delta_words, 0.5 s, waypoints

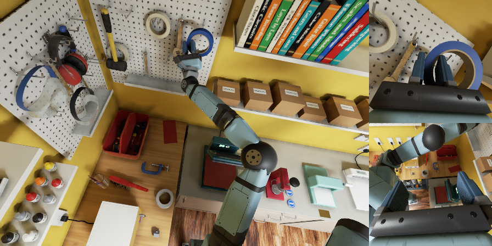R 537 364 113, -85 48 24, 15 -22 96, 94. L 75 458 687, -7 -53 85, 91 -39 -16, 23. Camera 1305, 10 84 53, 99 -12 0

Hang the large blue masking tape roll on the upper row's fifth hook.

R right 0 L right 6 up 12 away 4 tipaway 2 cw 1 close 23
